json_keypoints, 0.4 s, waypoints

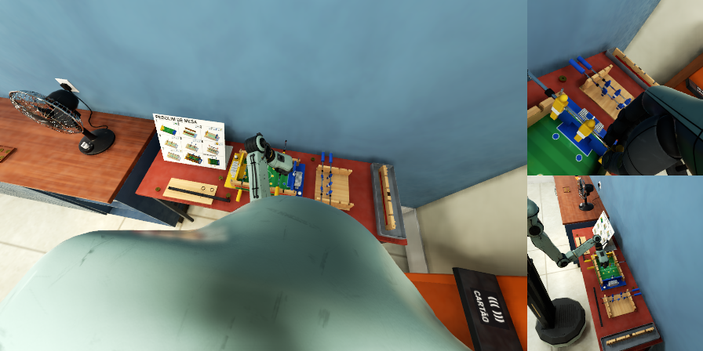R 542 92 197, 1 1 -100, 31 -95 -1, 5, tips 20 43 148, 30 67 150, 8 67 149, -13 52 68. Base. Head 20 62. Camera 91 22 985, 44 16 -88, 34 -94 0
{"arm": {"points": [540.4, 90.2, 317.2, 538.2, 103.8, 197.4, 545.7, 80.2, 197.1], "thumb": [20.0, 43.0, 148.3], "index": [30.4, 66.8, 149.9], "middle": [7.5, 67.0, 149.4], "ring": [-13.5, 52.2, 67.7]}, "base": [0.0, 0.0, 0.000], "head": [0.350, 1.083]}

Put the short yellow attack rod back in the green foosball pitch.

{"arm": {"points": [534.5, 135.3, 252.6, 533.1, 145.6, 132.7, 539.4, 126.7, 132.6], "thumb": [19.4, 60.1, 142.3], "index": [28.7, 58.0, 146.7], "middle": [7.1, 58.2, 145.5], "ring": [-13.4, 52.3, 67.7]}}
